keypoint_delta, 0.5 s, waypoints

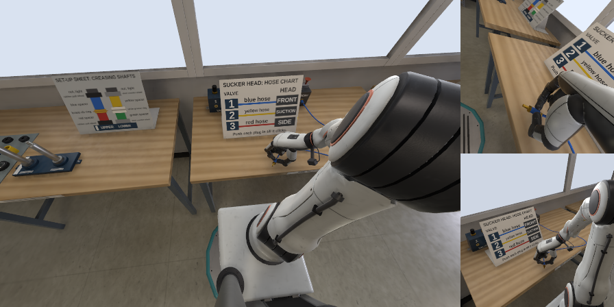R 223 639 389, -6 100 -7, -77 0 64, 0, tips 25 54 153, 27 80 156, 9 64 89, -15 61 80, -31 60 72. Base. Camera 1518, 0 83 56, 100 0 0

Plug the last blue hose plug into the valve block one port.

R500500500t502514493i502486492m500500500r500500500l501499501 B501620499
